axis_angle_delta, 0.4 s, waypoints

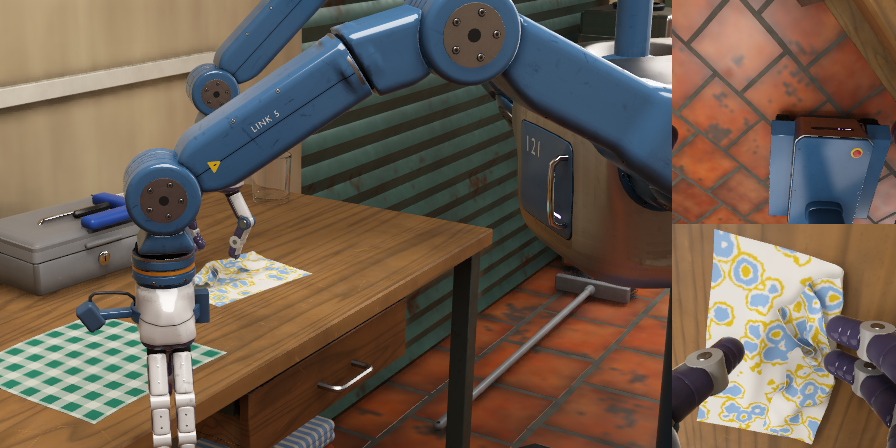R 550 -328 68, 0 0 -100, 79 -61 0, 48, tips 0 -33 146, 12 33 146, -12 32 147. L 660 225 70, 0 0 -100, 0 -100 0, 126, tips 0 75 145, 12 -74 147, -12 -74 147. Camera 717 1200 567, -21 -93 -29, -98 22 1

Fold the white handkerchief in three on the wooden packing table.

right position: -0.3 -0.3 -0.5; rotation: -0.02 -0.05 1.00 13.3; gripper: 2.2; thumb: 0.0 1.4 0.0; index: 0.0 -1.3 0.0; middle: 0.0 -1.3 0.0
left position: 0.0 0.0 0.0; rotation: -0.05 -1.00 0.06 0.1
